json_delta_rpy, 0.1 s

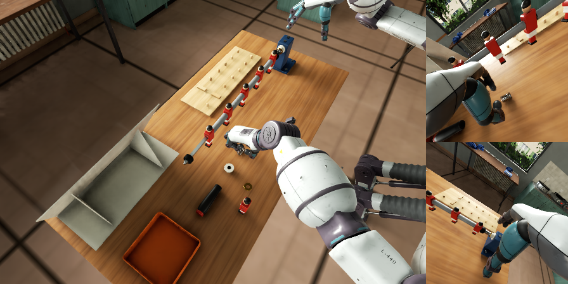R 689 -75 1064, 0 0 -100, 100 0 0, 119, tips 21 -14 152, 30 130 154, 6 130 155. L 672 414 842, 0 0 -100, -100 -1 0, 18, tips 24 -31 133, 25 -85 135, 8 -54 93. Camera 502 851 1619, 30 -45 -84, -82 -57 1

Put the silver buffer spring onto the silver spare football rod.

{"left": {"grip": 0.12, "middle": {"middle_x": 0.0, "middle_y": 0.0, "middle_z": 1.3}}}
